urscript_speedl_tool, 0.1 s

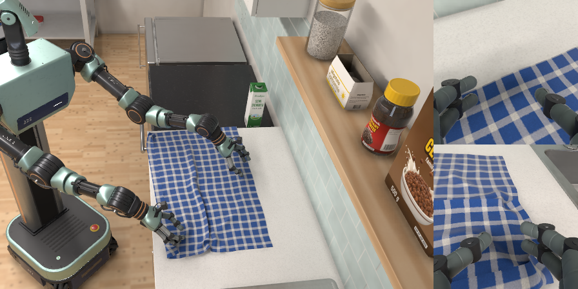R -19 1230 867, 82 57 -8, 1 -16 -99, 33, tips 0 -25 144, 12 25 146, -12 26 146. L 216 1236 1212, 68 72 -16, -29 5 -96, 67, tips 0 43 146, 12 -42 147, -12 -41 147. Camera 2194, 6 68 73, 100 -9 0

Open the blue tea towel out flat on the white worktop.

speedl(in_tool([-0.039, 0.090, -0.055, -0.23, -0.37, 0.12]), a=5) # right
rq_move(204) # right
set_thumb([0.000, 0.073, -0.030]) # right
set_index([0.000, -0.068, -0.018]) # right
set_middle([0.000, -0.063, -0.018]) # right
speedl(in_tool([-0.057, -0.269, -0.038, 0.38, -0.32, -0.47]), a=5) # left
rq_move(135) # left
set_thumb([0.000, 0.037, 0.000]) # left
set_index([0.000, -0.074, 0.010]) # left
set_middle([0.000, -0.078, 0.010]) # left
